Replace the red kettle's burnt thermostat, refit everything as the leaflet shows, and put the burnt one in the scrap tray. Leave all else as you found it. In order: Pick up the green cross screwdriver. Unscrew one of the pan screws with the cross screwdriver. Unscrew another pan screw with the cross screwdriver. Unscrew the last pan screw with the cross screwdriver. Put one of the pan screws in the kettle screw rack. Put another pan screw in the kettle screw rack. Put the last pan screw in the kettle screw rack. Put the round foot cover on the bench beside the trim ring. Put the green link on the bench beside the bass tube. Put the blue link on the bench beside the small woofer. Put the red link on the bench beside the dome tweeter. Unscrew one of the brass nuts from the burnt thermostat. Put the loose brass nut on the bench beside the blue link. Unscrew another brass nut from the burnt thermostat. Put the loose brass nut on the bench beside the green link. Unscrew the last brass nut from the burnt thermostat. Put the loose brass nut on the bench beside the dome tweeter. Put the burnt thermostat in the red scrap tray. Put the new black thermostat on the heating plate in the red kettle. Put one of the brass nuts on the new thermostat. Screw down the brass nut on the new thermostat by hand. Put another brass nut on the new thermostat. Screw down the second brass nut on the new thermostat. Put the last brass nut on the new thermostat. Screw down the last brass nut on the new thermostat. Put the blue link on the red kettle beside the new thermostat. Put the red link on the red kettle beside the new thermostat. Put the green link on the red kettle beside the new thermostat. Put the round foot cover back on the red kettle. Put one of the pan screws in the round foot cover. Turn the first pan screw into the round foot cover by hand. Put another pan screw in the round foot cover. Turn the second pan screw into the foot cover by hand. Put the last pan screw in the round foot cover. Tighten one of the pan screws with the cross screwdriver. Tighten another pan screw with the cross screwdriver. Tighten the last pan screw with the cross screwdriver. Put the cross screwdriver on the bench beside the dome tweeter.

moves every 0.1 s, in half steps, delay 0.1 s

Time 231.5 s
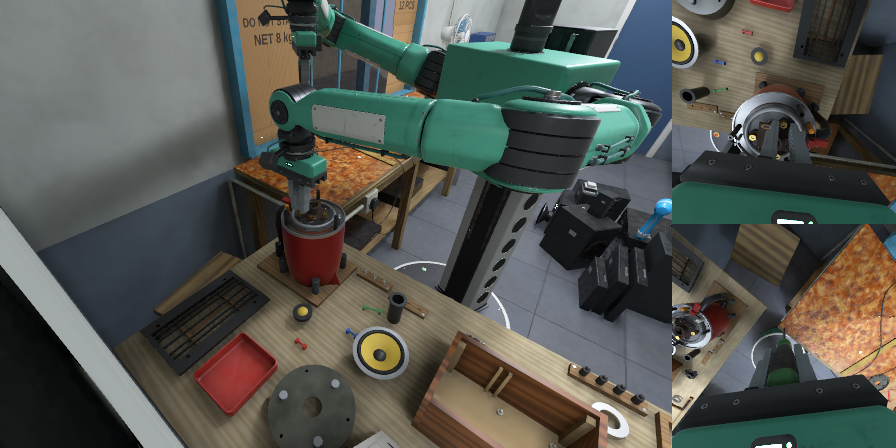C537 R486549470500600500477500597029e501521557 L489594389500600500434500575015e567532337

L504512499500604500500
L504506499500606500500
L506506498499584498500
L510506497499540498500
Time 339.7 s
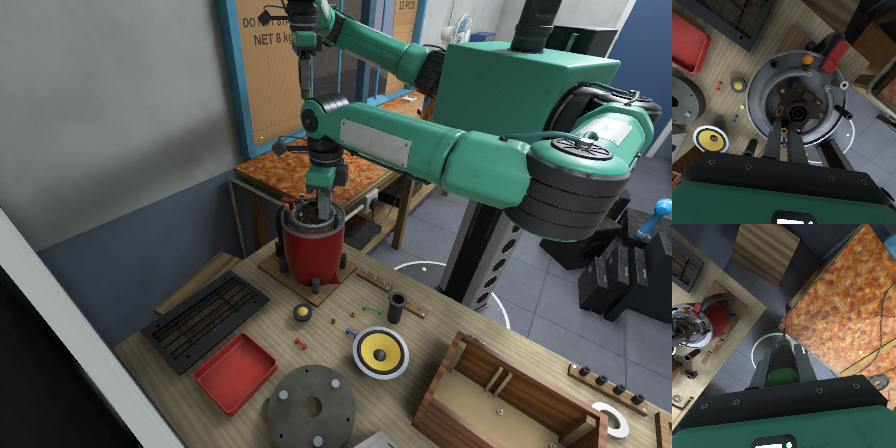C537 R486550470500600500477500597029e501521557 L503596389500600500505500600009e574540329

L503496500501396502500
L503496500500398500500
L503496500500398500500
L502494499500396500500
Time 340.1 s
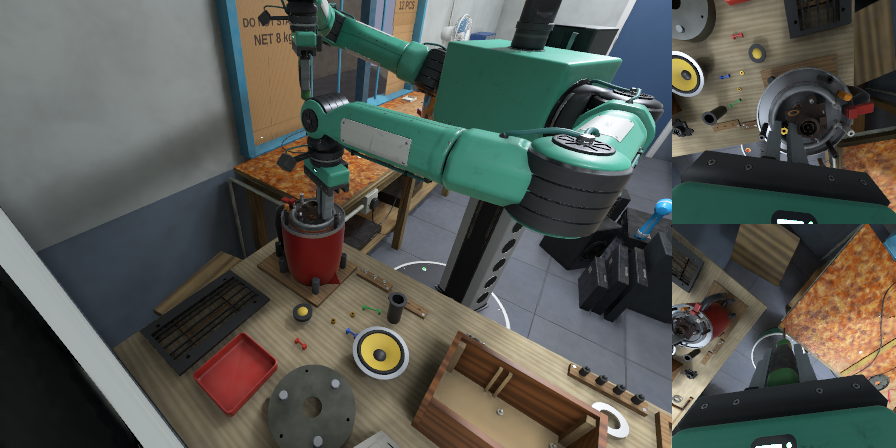C537 R486550470500600500477500597029e501521558 L503596389500600499434500575009e574539329

L502494499501398502500e500488503
L504494499501398502500
L504496499500396500500
L503496498500398500500
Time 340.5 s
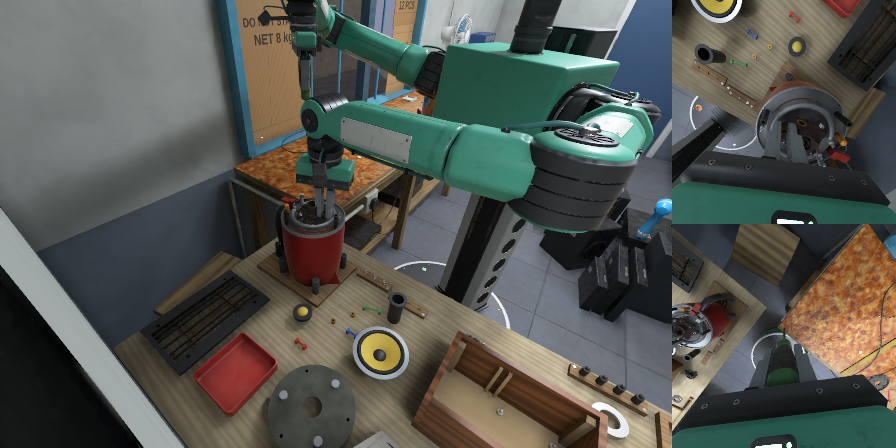C537 R485549470500600500477500597029e501522557 L502596389500600500400500506009e574537329

L504496499501398502500
L503496500501398502500
L503496500500398500500
L503496500500396500500
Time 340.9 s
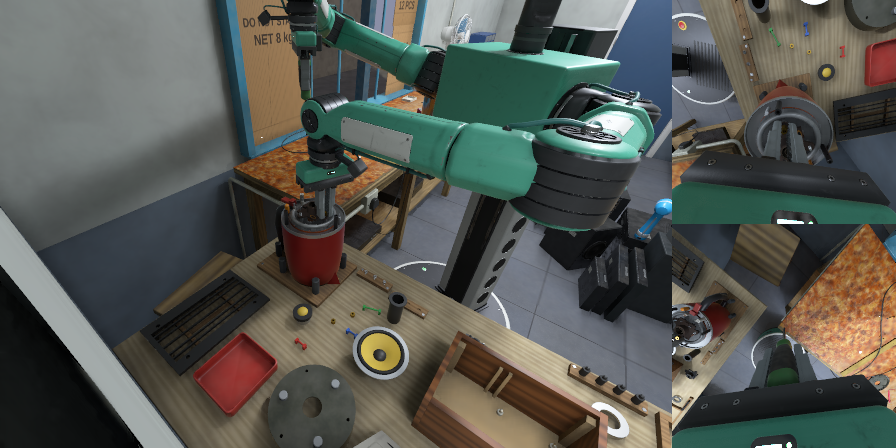C537 R486549470500600500477500597029e501521557 L503596389500600500425500434009e574536329

L503496500500398500500
L503496500500398500500
L503496500500398500500
L503498500500398500500e497486505
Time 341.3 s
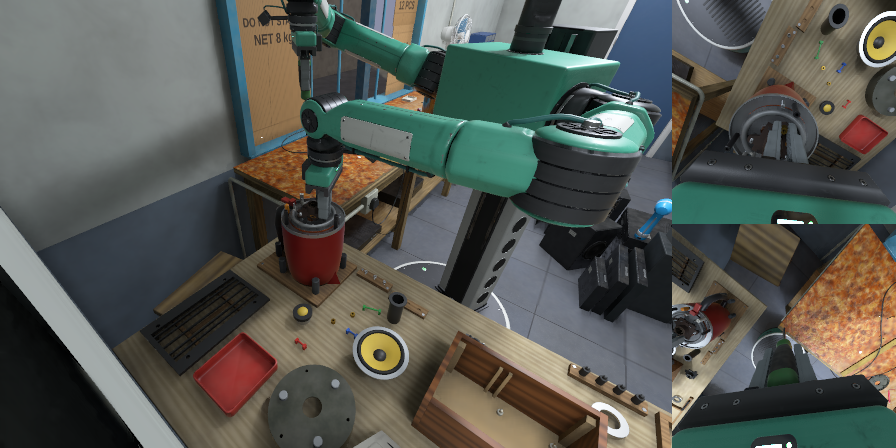C537 R486549470500600500477500597029e501522557 L503596389500600500492500400009e574535329

L503498500500396500500
L503496500500398500500
L503496500500398500500
L502496499500398500500
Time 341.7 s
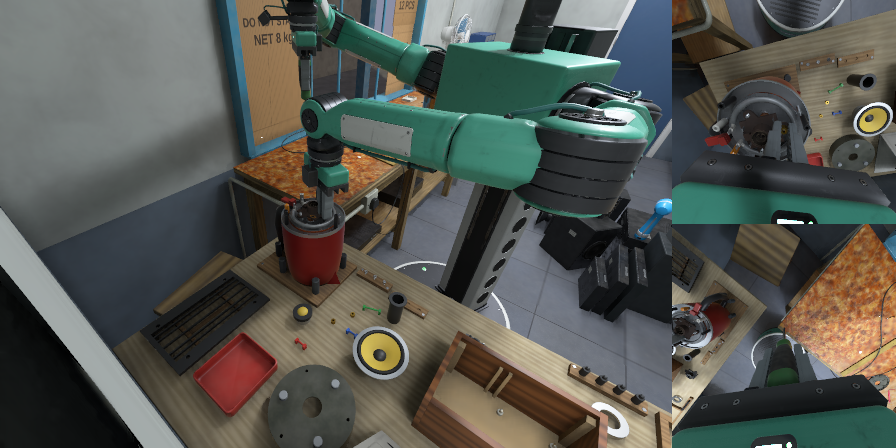C537 R486550470500600500477500597029e501521557 L503596389500600500565500424009e574532329

L503498500500398500500
L503498500500398500500
L503498500500420500500
L503498500500462500500
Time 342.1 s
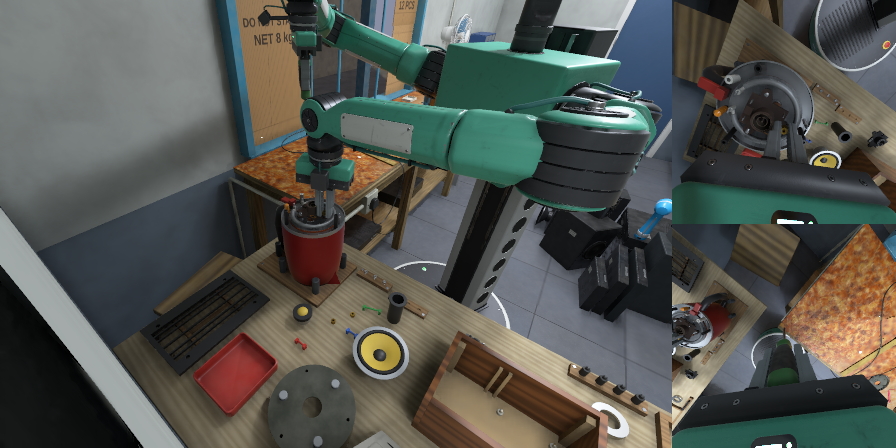C537 R486549470500600500477500597029e501521557 L503596389500600500599500485009e574531330

hold
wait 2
L503496500
L503492500
L503488500
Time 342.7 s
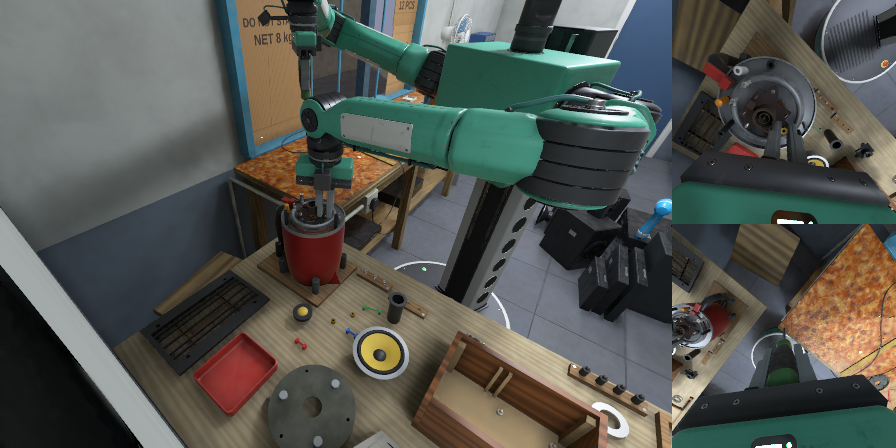C537 R486549470500600500477500597029e501521557 L503596389500600500599500489009e574530330

L503490500
L502494499
hold
hold
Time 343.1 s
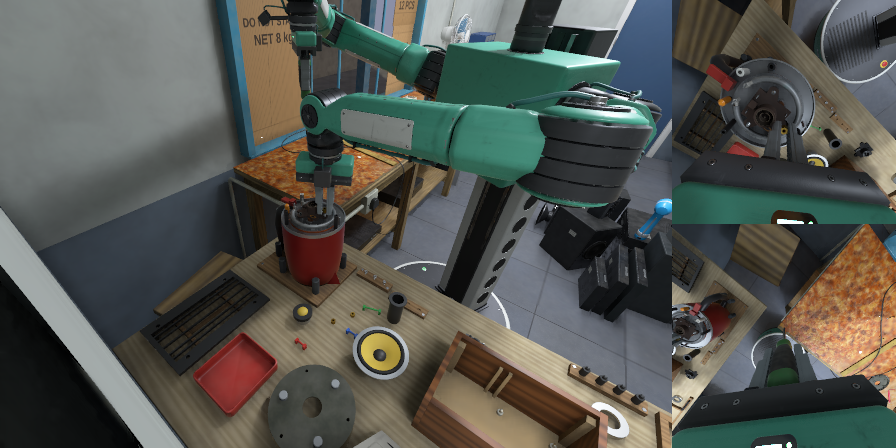C537 R486549470500600500477500597029e501521557 L503594389500600500599500488009e574530330

L502478499
L502460493
L504456466
L507464435500504500500
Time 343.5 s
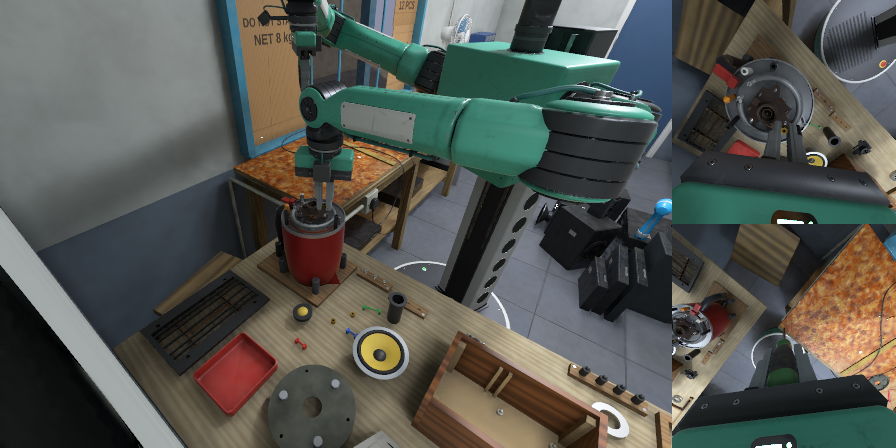C537 R485550470500600500477500597029e501521557 L502589388500600500599500488009e576527329

L506478408500522500500
L505494394500542500500
L506510393500552500500
L507522400500552500500e536518468
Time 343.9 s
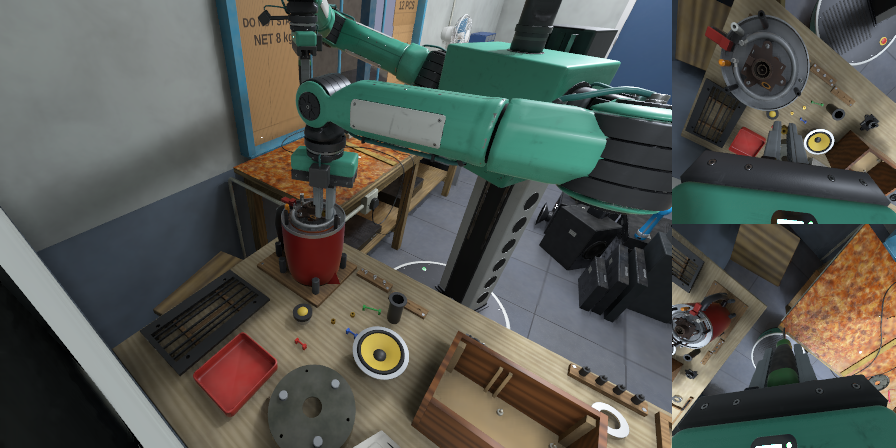C537 R486549470500600500477500597029e501521557 L503586367500600500595500467009e585529320

L506550418498552501500
L502578442498552501500
L504596466498554501500
L506598482500554500500
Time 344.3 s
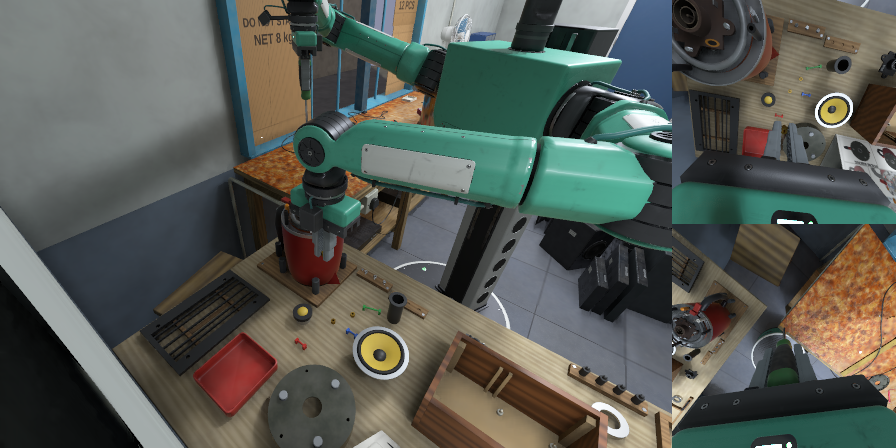C537 R486549470500600500477500597029e501521558 L503599351500600500574500433009e590537316

L507598487500552500500
L508600484501552502500
L503604482500554503500
L502604483500554503500
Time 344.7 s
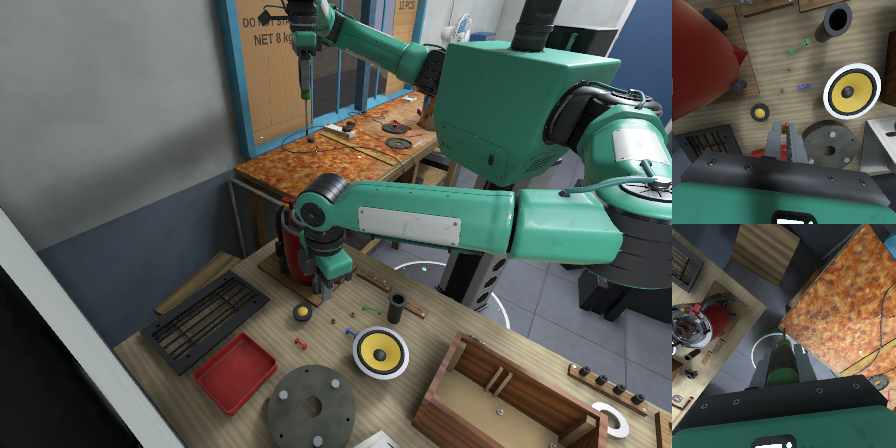C537 R486549470500600500477500597029e501521557 L504622348500600500541500409009e590549316

L501592492500552500500
L502574499500552500500e487536513
L502554503498554501500e490524510
L501536502500552503500e489518509
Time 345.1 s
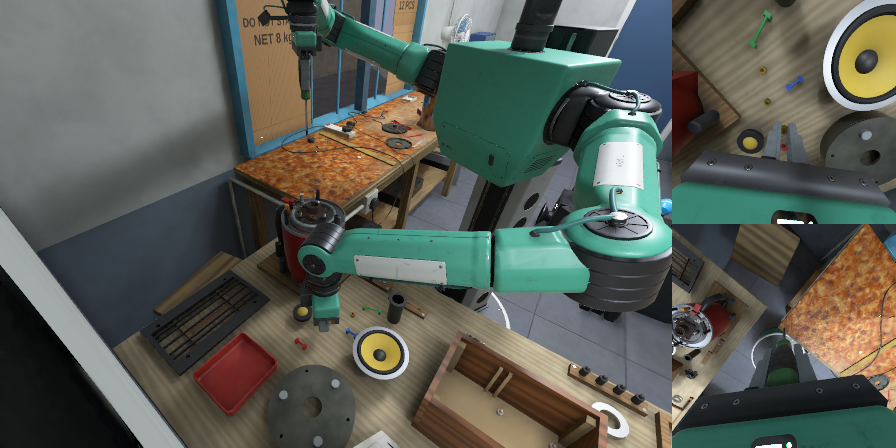C537 R486549470500600500477500597029e501521557 L504641346501600500502500400009e588557318

L503526500500552500500
L502518499500548500500
L502510499500530500500
hold
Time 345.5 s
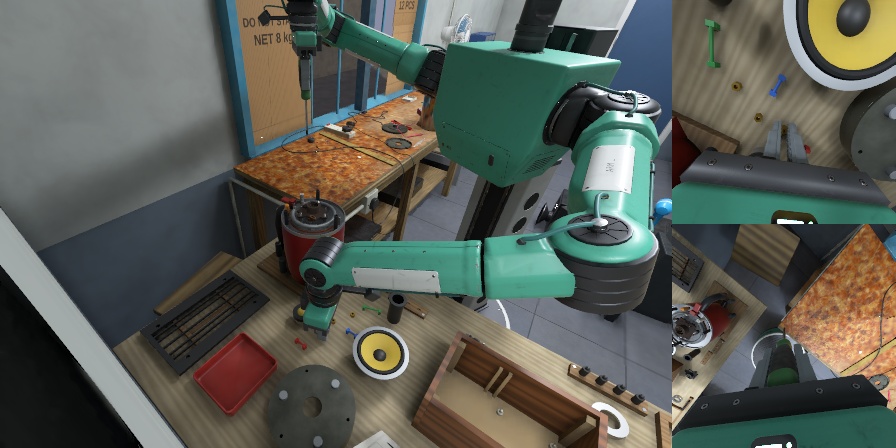C537 R486549470500600500477500597029e501521557 L504647346500600500466500406009e587559318

hold
L503498500500500500515
L503498500500500500508
hold
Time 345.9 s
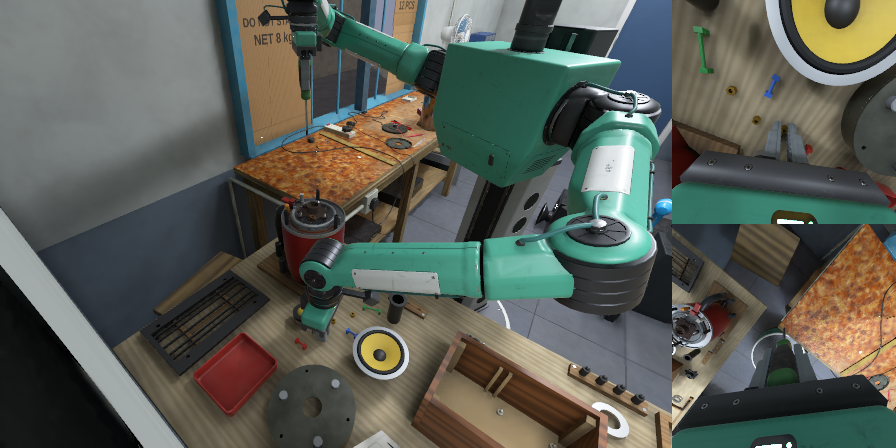C537 R486549470500600500477500597029e501521557 L504647346500600500464500407019e587559318

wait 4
L501498502
hold
hold
hold
L501484502
L501466502
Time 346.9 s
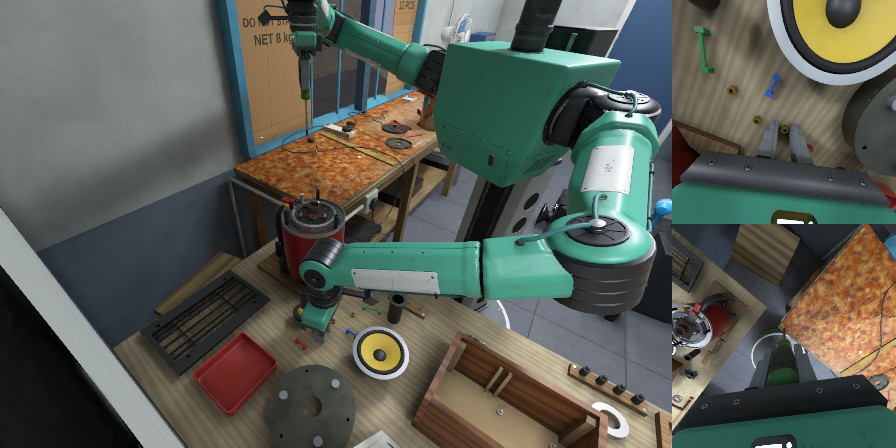C537 R486549470500600500477500597029e501521557 L504647346500600500464500407017e587559318

L502442503
L504426505501500502504
L498410507503504507500
L493402511506508513504
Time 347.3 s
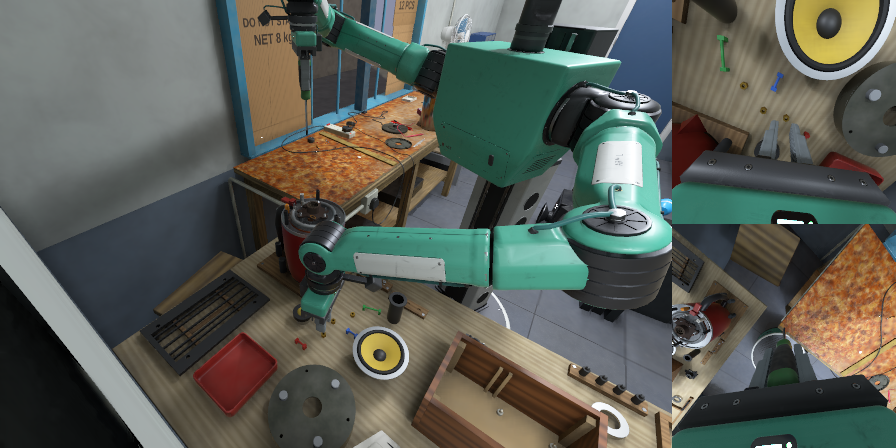C537 R486549470500600500477500597029e501521557 L504633347499600500464500407021e590551316

L494400512507508515500
Re498500497 L496400514507508515505e523460487
L495396517508508517500e521458488
L496396521508506517504
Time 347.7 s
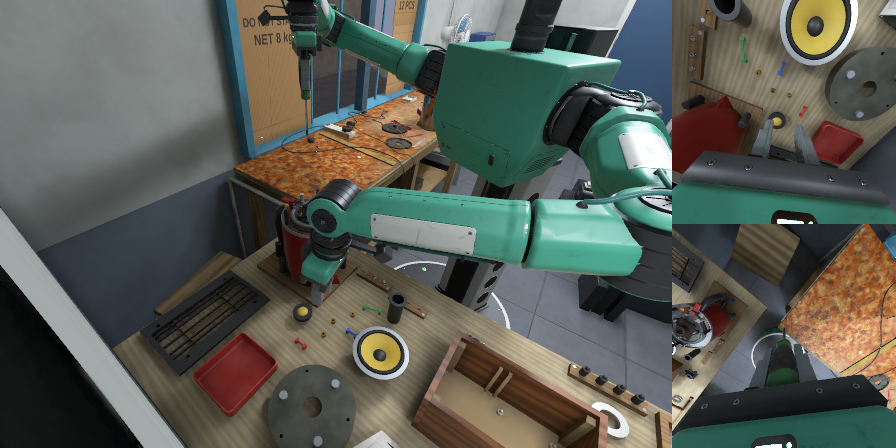C537 R486549470500600500477500597029e501521557 L502611350487599506458500409031e596542312

L497398525508506517500
L496404537508508517505
L492424560510508515500
L491450584508508514500
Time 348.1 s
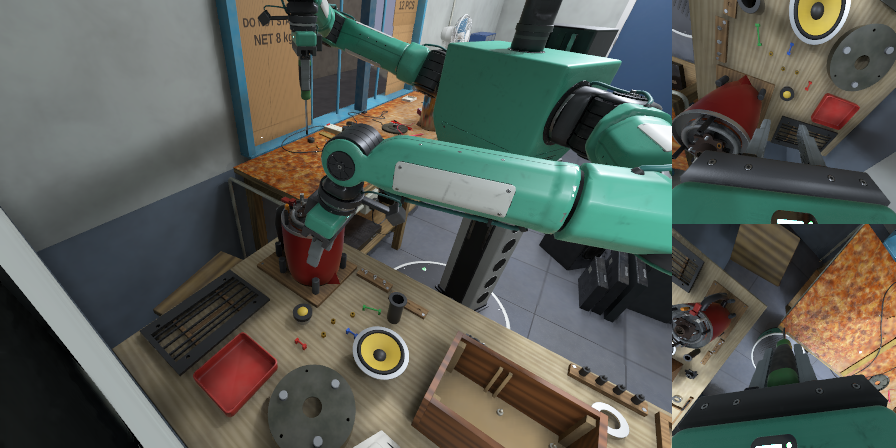C537 R486549470500600500477500597029e501521557 L501590357475596513453499412040e599536311

L488476597508508514500
L486492601510508515500e468502518
L486498601511508517500
L487496595510508515505
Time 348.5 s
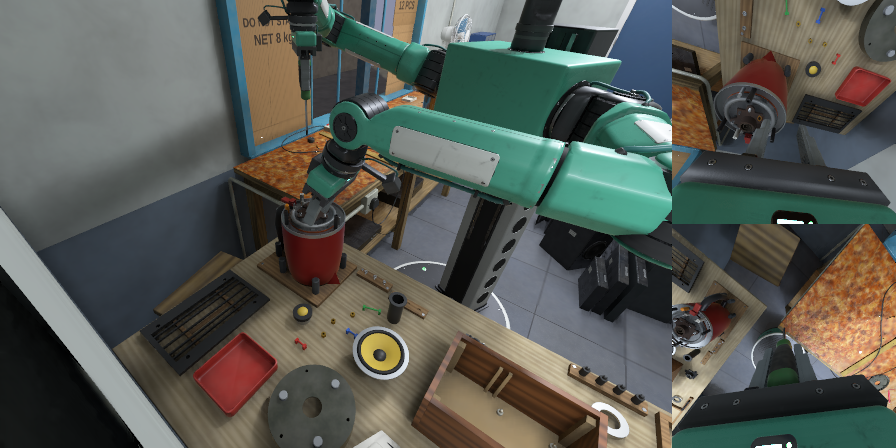C537 R486550470500600500477500597029e501521557 L497585378466592521448500415040e592536315

L491502579510508515500
L493506559510508515500
L495512529511508517500
L499516508511508514500
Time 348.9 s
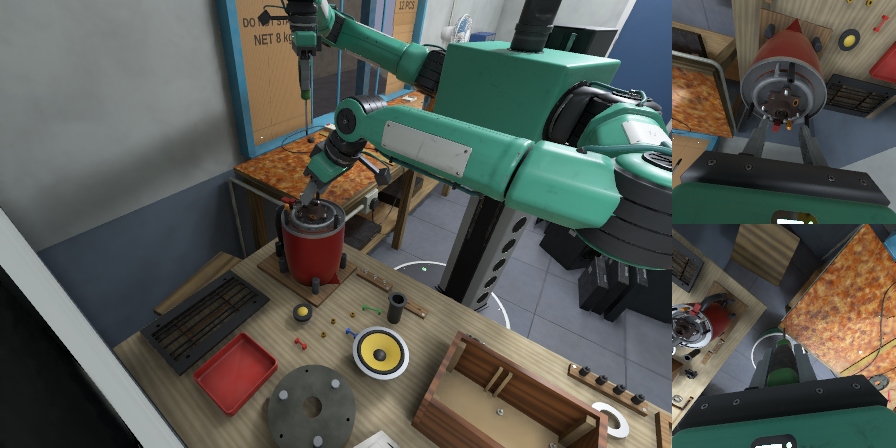C537 R486549470500600500477500597029e501521557 L495586394457586529443500418045e589541316

L503512498507504509500
hold
L503498500500500500503
hold
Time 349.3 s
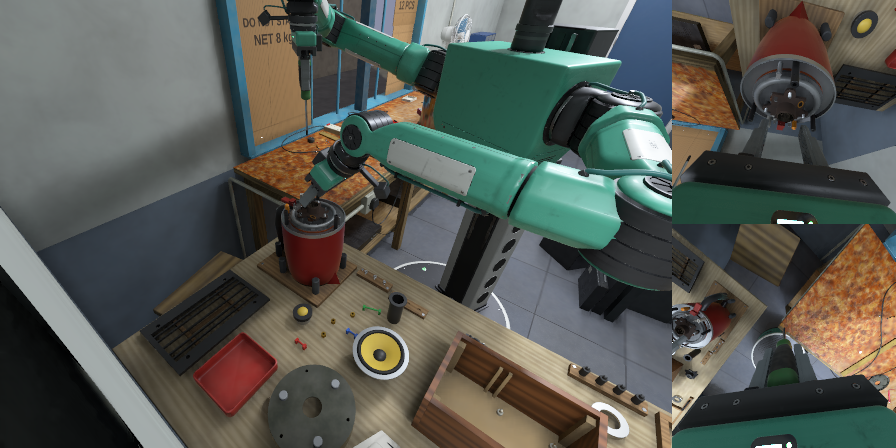C537 R486549470500600500477500597029e501521557 L495589394453582534441500419045e591543315

L503498500500500500494
hold
hold
hold
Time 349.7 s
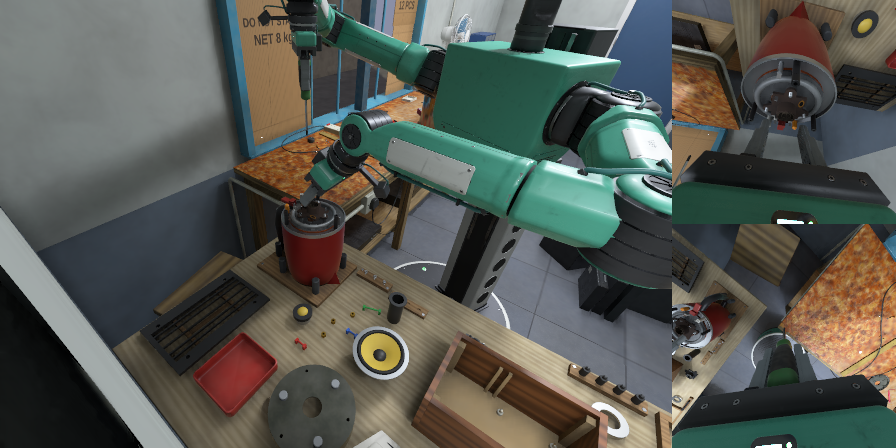C537 R486549470500600500477500597029e501521557 L495589394454582534441500419042e591543315

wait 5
L504514499
L504528499
L504528499
L504520499
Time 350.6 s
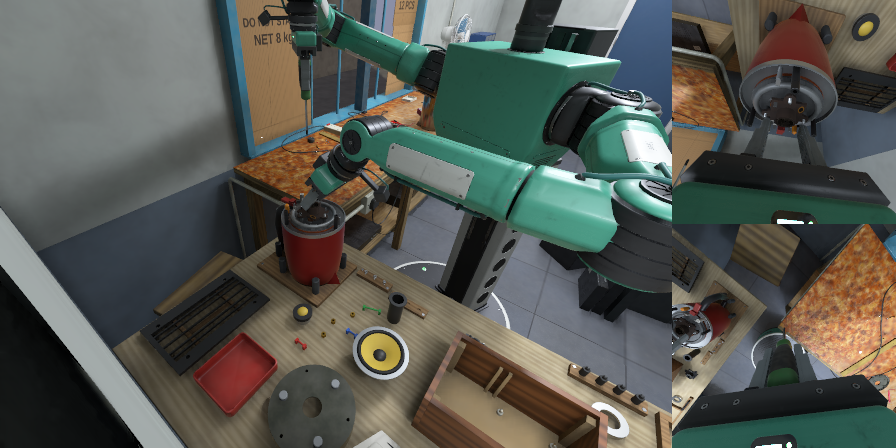C537 R486549470500600500477500597029e501521557 L495593394454582534441500419042e591546315

hold
hold
L502498499500500500460
L502498499500500500460
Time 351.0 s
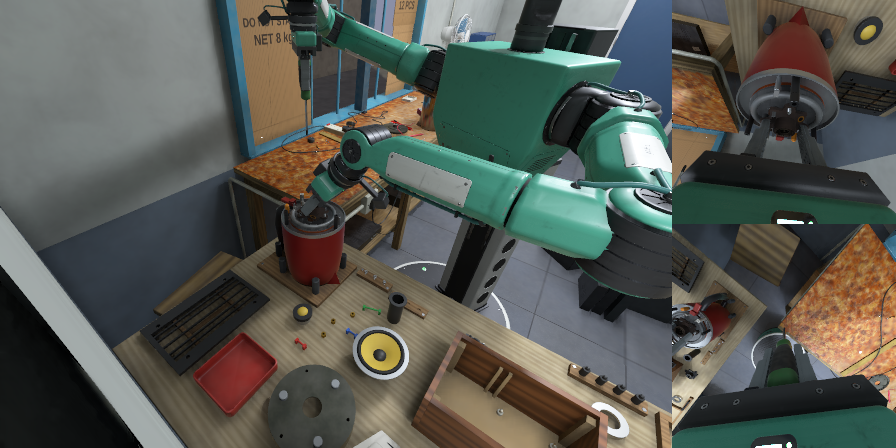C537 R486549470500600500477500597029e501521557 L495595394454582534441500419042e591547315

L503498500500500500460
hold
hold
L503498500500500500466
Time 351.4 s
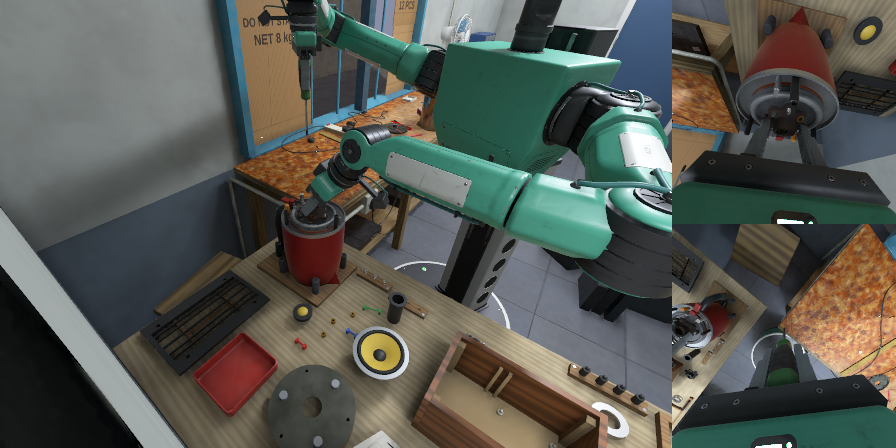C537 R486549470500600500477500597029e501521557 L495595394454582534441500419029e591547315

hold
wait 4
L504494499
L504490499
L503488498
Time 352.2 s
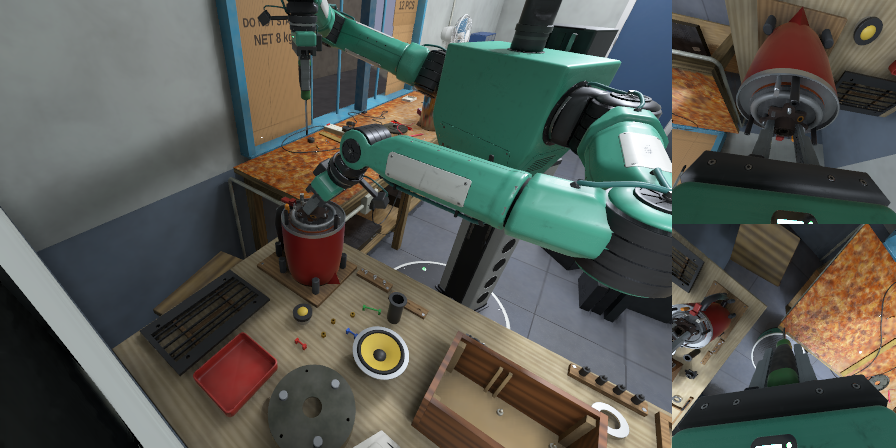C537 R486549470500600500477500597029e501521557 L495594394454582534441500419029e591546315

L503488498
L503490498
L504492499
hold
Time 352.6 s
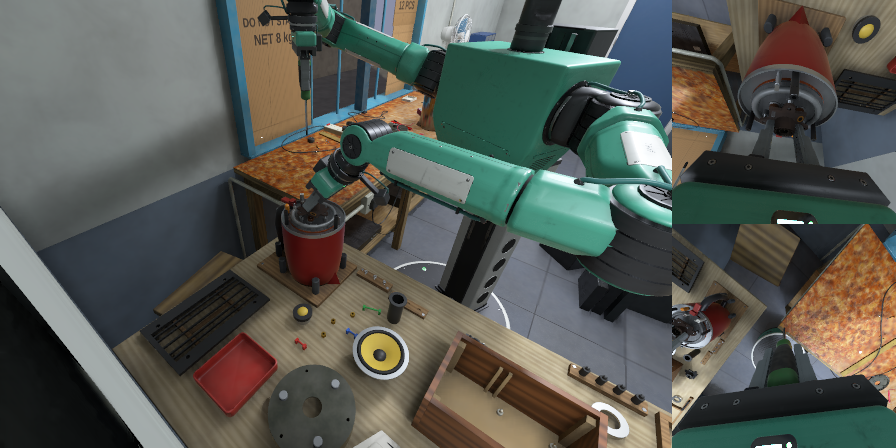C537 R486549470500600500477500597029e501521557 L495592394454582534441500419029e591546314

hold
hold
hold
L502486499
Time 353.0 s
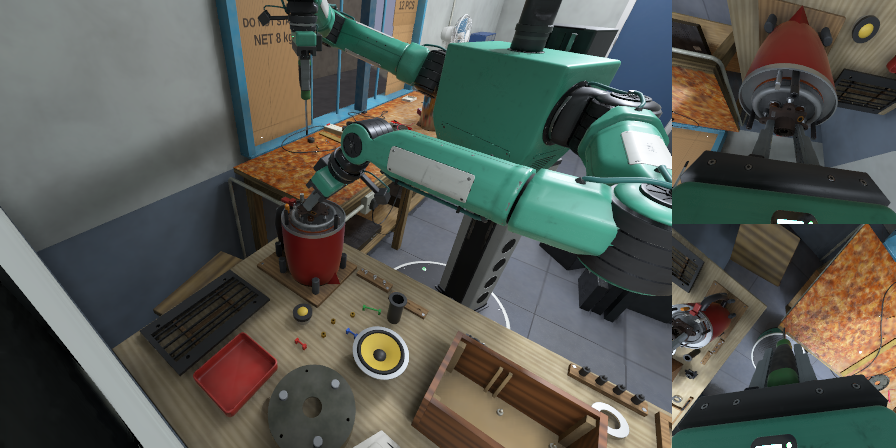C537 R486549470500600500477500597029e501521557 L495592394454582534441500419029e592545314

L502468499e498480501
L504446499
L503428498
L498416491500492500500
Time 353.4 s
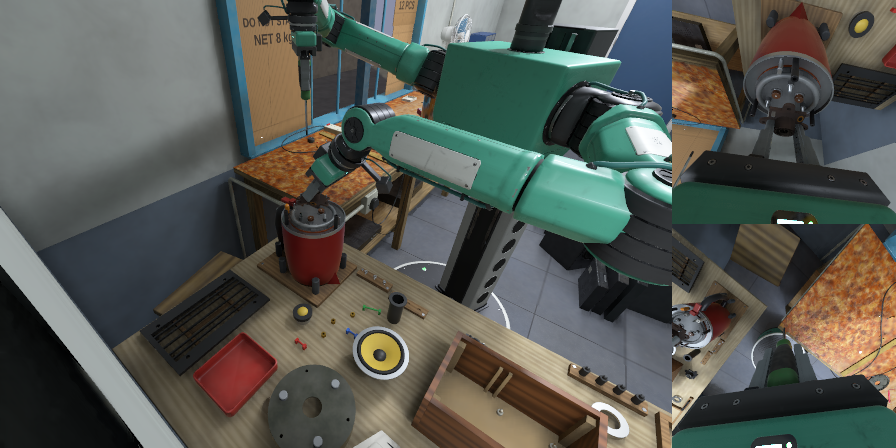C537 R486549470500600500477500597029e501521557 L495582393454582534441500419029e592540314

L491414479500484500500
L476444448500482500500
L461480416500480500500
L453498399501480502500e512500493
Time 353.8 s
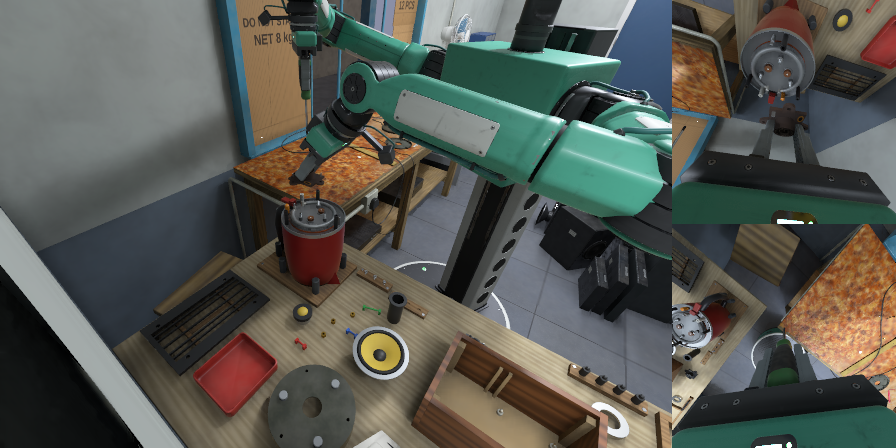C537 R486549470500600500477500597029e501521557 L490570383450582528452500412029e593534314

L453500399500480503500e503502498
L454500404498480501500e496508501
L455504405498480501500e494510502
L455508408498480501500e489506506
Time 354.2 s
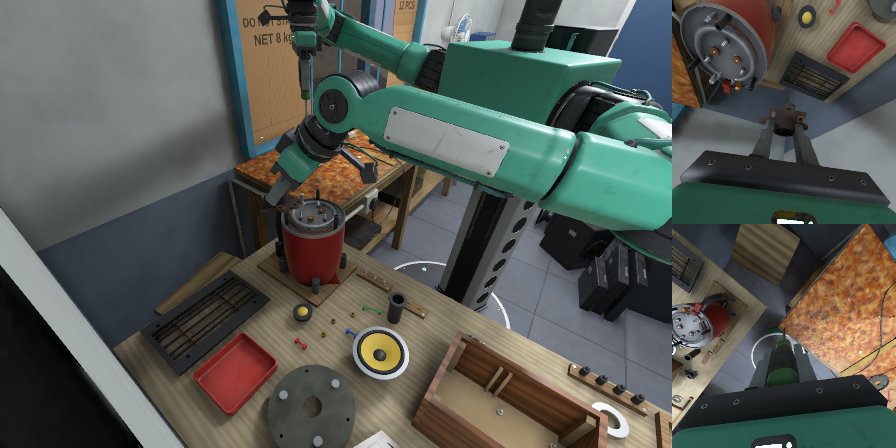C537 R486549470500600500477500597029e501521557 L479571361446582520466500406029e594535314

L457514411500482500500
L456524410500482500500
L458534406498480501500
L462544410498480501500
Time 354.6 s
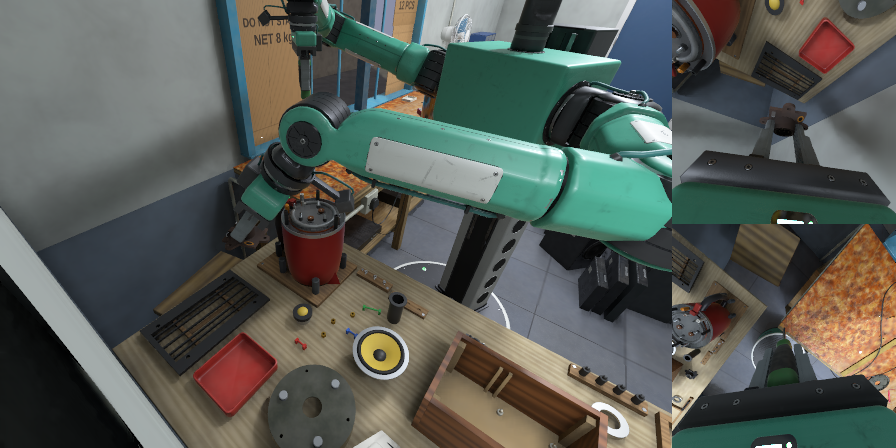C537 R486549470500600500477500597029e501521557 L469576341444582512479501402029e591538315

L465552418498480501500
L472570436498480501500
L479582455500480503500
L490594475498480501500
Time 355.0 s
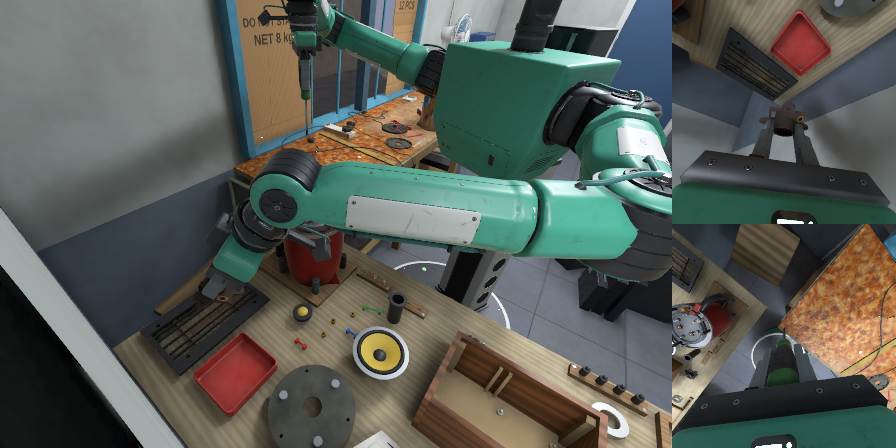C537 R486549470500600500477500597029e501521557 L462591326443582504494500400029e587545318

L500602487498480501500
L502604496500480500500
L502606499500480500500
L501602502500482500500e482540519
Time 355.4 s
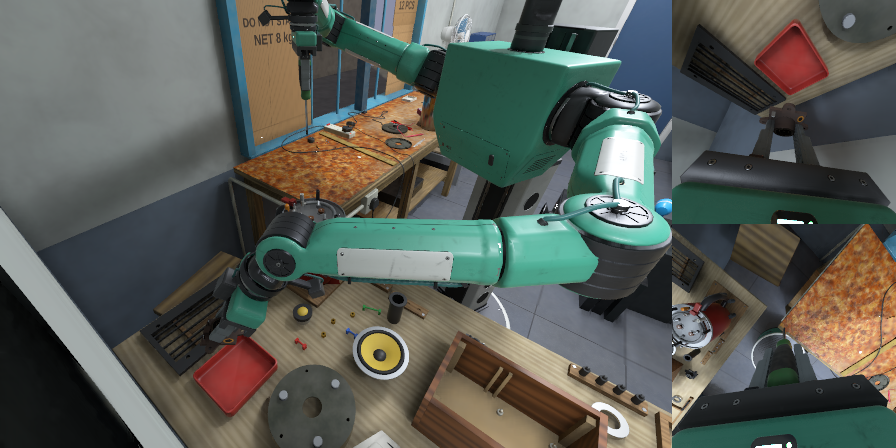C537 R486549470500600500477500597029e501521557 L461614324443582495509500400029e585555320

L502598503500482500500
L501580502498480501500
L502566499498480501500
L503552495500482500500
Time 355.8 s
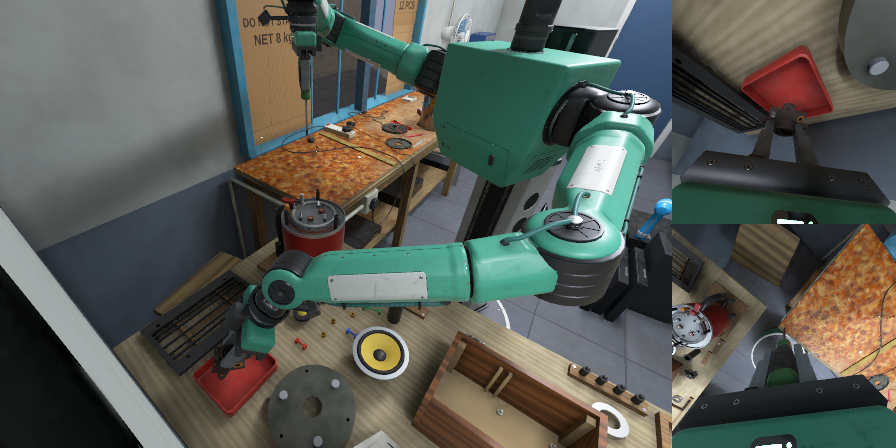C537 R486549470500600500477500597029e501521557 L461633324444582486523500403029e581562324

L504542492500482500500
L504534492500480500500
L502526496500482500500
L504514499500488500500
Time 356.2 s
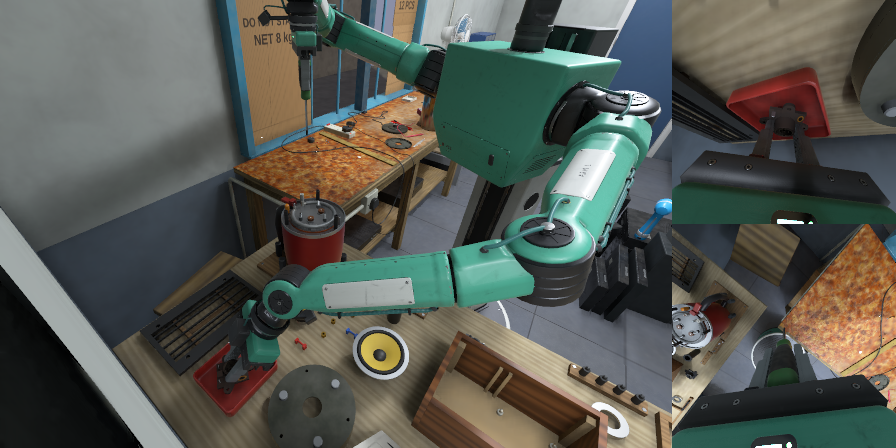C537 R486549470500600500477500597029e501521557 L461641323447582479537500407029e578566327

L504502499
hold
hold
hold
L501500502
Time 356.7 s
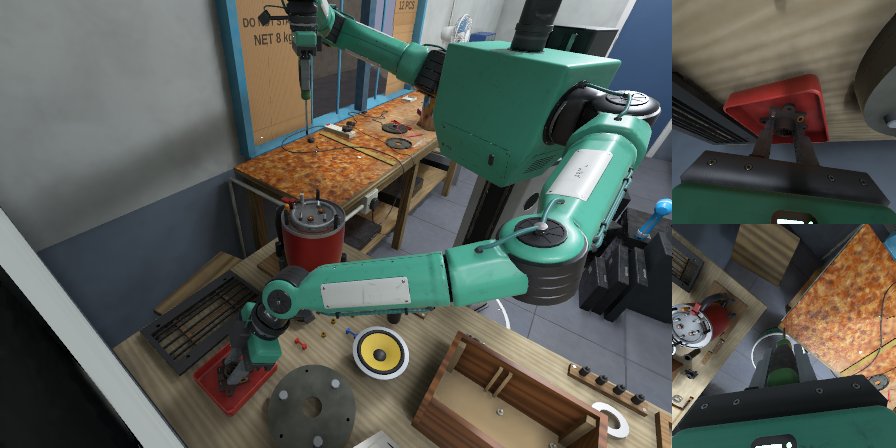C537 R486549470500600500477500597029e501521557 L461642322447582478539500408029e578567327

L501504502
L504506502
L504504502
L503498500
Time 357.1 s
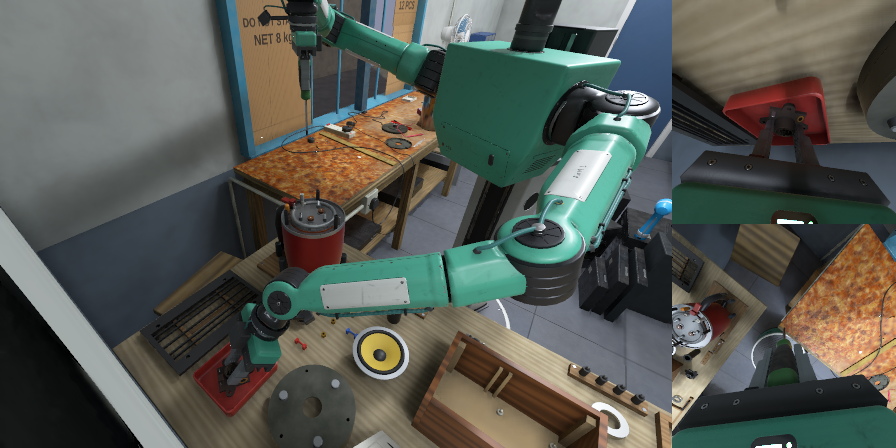C537 R486549470500600500477500597029e501521557 L461643323447582478539500408029e578567328

hold
hold
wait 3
L503498500500500500515
L504498502500500500514
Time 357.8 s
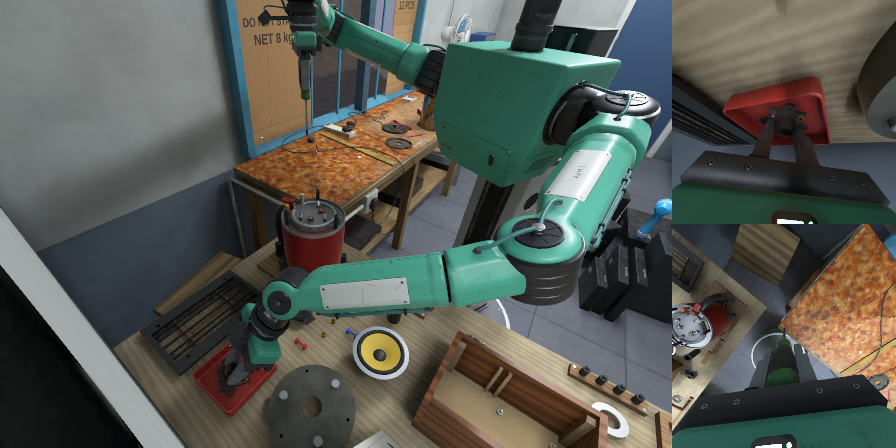C537 R486549470500600500477500597029e501521557 L461643323447582478539500408038e578567328

hold
hold
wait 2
L502476499
L502456499
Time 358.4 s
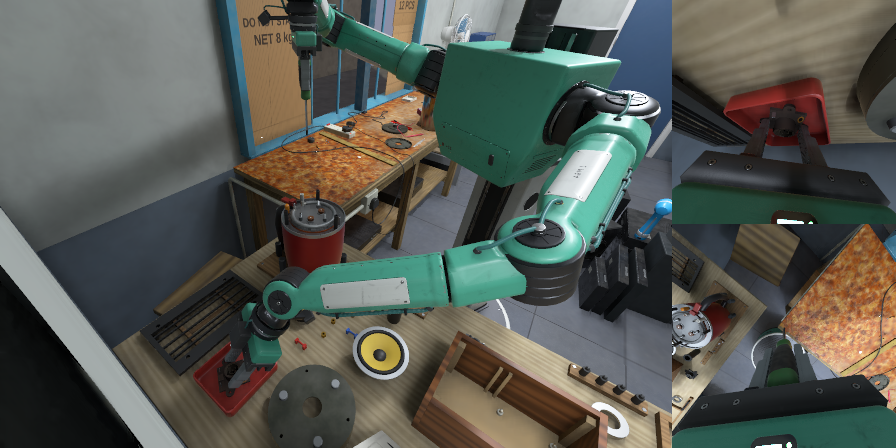C537 R486549470500600500477500597029e501521557 L461643323447582478539500408043e578566327

L502446499
L503440500500504500500
L502420499502520496500
L504406502504538492500
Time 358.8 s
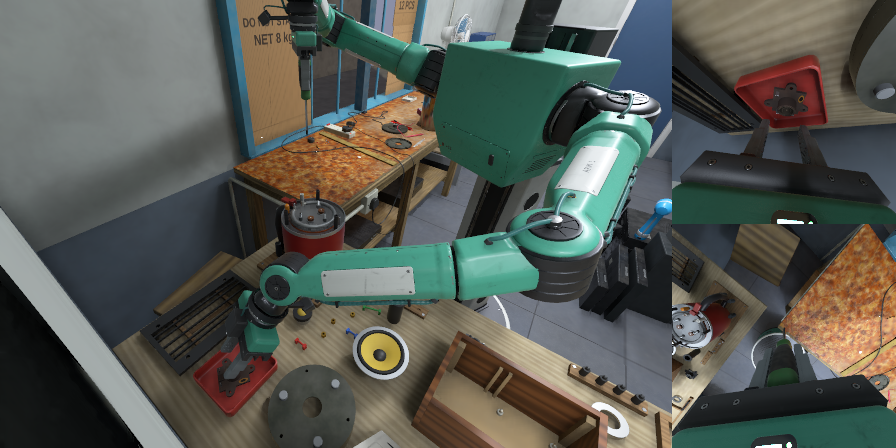C537 R486549470500600500477500597029e501521557 L461630323447582480536500407043e580560324

L508398504503546490500
L520400509503548490500
L551416516501548489500
L583436521500548490500
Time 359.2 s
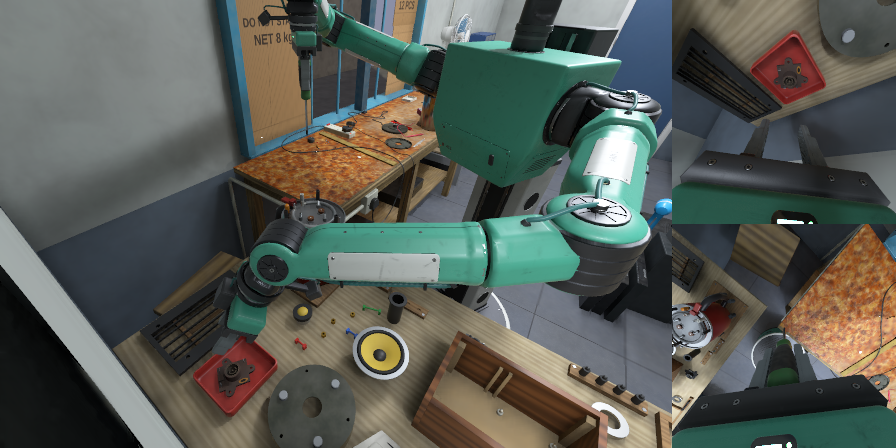C537 R486549470500600500477500597029e501521557 L464609324450586499502500400043e586551318

L603464523500546490500
L614488524498548488500
L616500520497548490500e572494463
L618502516496548488500
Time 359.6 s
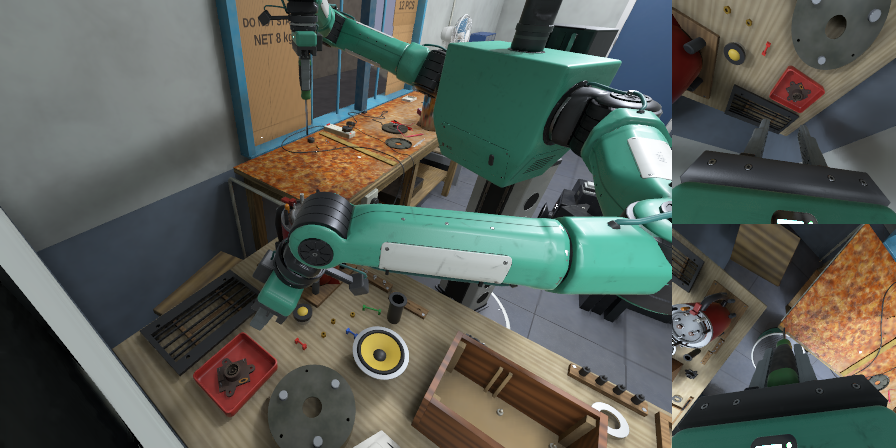C537 R486549470500600500477500597029e501522557 L486602329459590514466499406043e604548308

L616502514496546488500
L615502516496548488500
L616502517494548489500
L619500518493548491504
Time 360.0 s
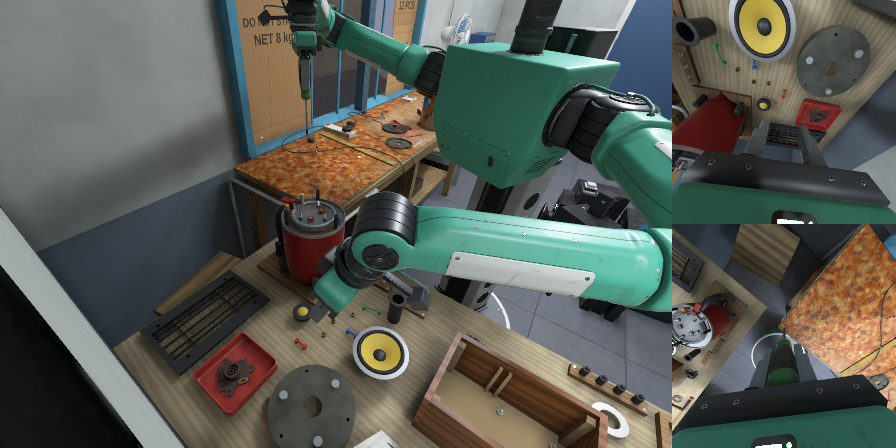C537 R486549470500600500477500597029e501522557 L510602332472593523435499424043e620548302

L621502516493546491500
L621506513493548491500e572492488
L618508510491548492497
L616506510489548493500
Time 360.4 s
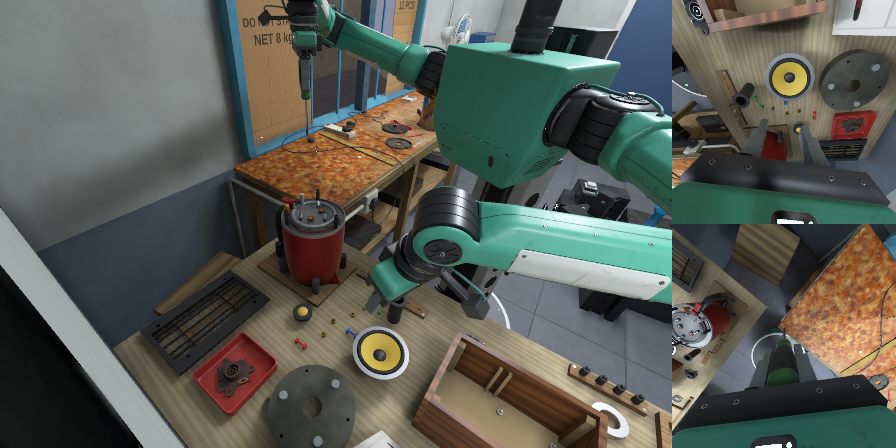C537 R486549470500600500477500597029e501521557 L536603335486596524413499452045e637547300

L612502513491546495500
L612498513491546495500
L614500511489548496500
L613506510489548499500
